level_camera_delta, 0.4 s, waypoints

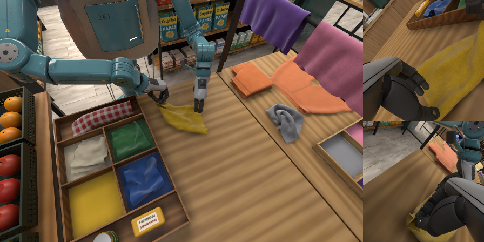R -78 547 451, 0 100 0, 91 0 42, 0, tips 12 42 123, 17 53 125, 3 52 124. L 93 587 457, 0 100 -1, -3 1 100, 35, tips 15 -21 125, 21 -72 126, 4 -70 126. Base. Camera 1379, 3 85 53, 100 -4 0

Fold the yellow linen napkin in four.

R500500500500500500501t507522491i502485493m501493496 L500506493498498501477t500488498i500514498m500509499 B500500500
